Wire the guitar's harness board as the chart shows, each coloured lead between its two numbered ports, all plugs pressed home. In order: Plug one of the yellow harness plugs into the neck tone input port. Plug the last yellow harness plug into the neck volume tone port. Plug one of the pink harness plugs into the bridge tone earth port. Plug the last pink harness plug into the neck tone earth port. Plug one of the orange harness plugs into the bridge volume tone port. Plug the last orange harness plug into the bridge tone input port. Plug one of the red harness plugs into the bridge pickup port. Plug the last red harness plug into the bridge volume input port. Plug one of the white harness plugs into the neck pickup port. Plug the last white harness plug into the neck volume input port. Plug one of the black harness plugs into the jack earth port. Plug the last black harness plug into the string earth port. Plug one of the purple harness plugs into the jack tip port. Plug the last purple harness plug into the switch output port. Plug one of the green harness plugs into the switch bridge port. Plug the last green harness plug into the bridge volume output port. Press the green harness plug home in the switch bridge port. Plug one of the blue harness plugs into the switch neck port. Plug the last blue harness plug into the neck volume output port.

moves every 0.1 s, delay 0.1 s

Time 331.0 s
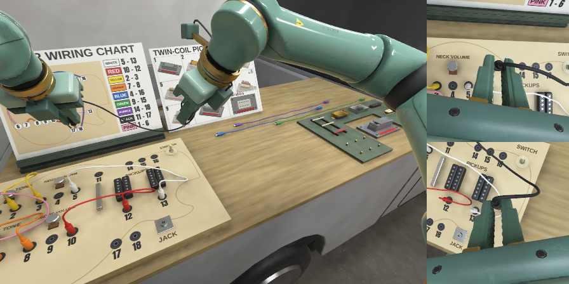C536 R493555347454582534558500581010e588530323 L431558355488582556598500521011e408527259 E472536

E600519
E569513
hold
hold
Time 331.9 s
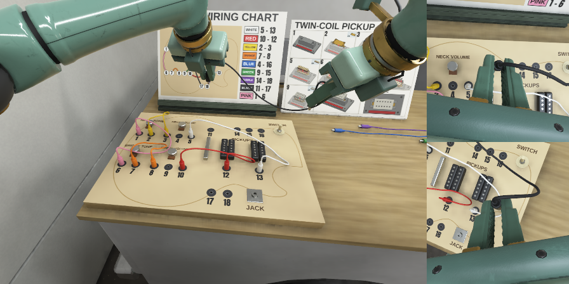C541 R551553338475582552590500544010e623528272 L500556374516582555596500472011e434525301 E500541

L500505499
L500509500
L501512500
L501517499
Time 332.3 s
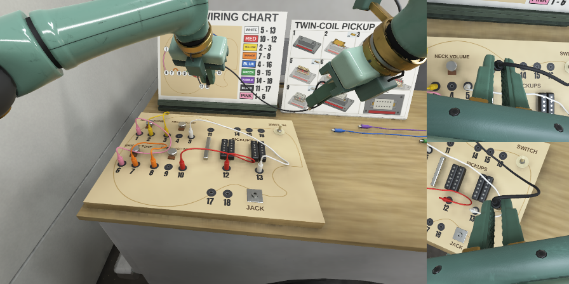C541 R551553338475582552590500544010e623528272 L500559375516582555596500472011e434526301 E500541

L501520499
L500523499
L500524499
L501524500
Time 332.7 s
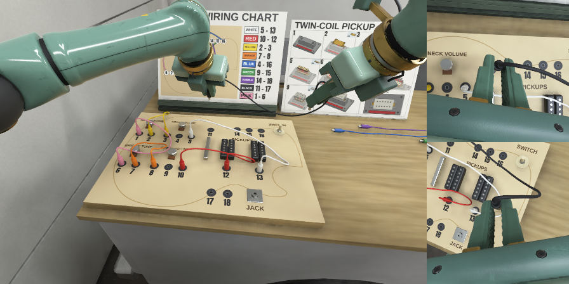C541 R551553338475582552590500544010e623528272 L500569374516582555596500472011e433530302 E500541

L501524500
L501524499
L501523499
L501523499
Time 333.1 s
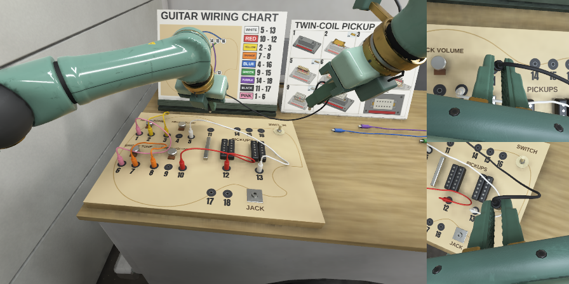C541 R551553338475582552590500544010e623528272 L501579375516582555596500472011e432536303 E500541

L501522499
L500519500
L500515500
L500510499
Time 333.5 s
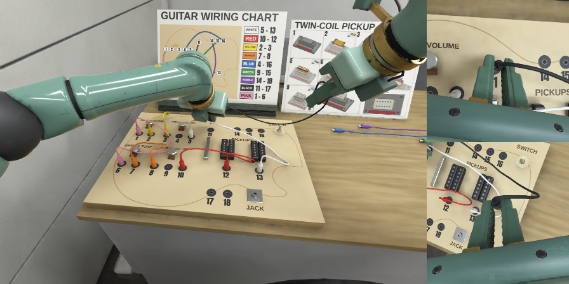C541 R551553338475582552590500544010e623528272 L501589375516582555596500472011e433542303 E500541

L500506499
hold
hold
hold
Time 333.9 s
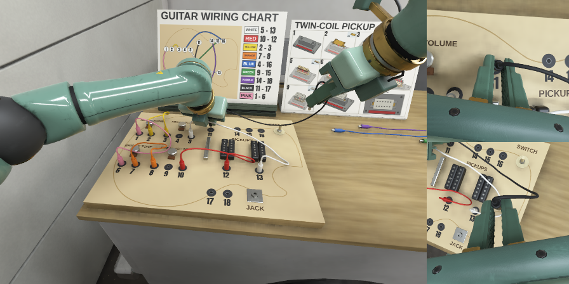C541 R551553338475582552590500544010e623528272 L501591375516582555596500472011e433543303 E500541

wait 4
L500500500
L500502500
L500503500
L500503500
L500502500
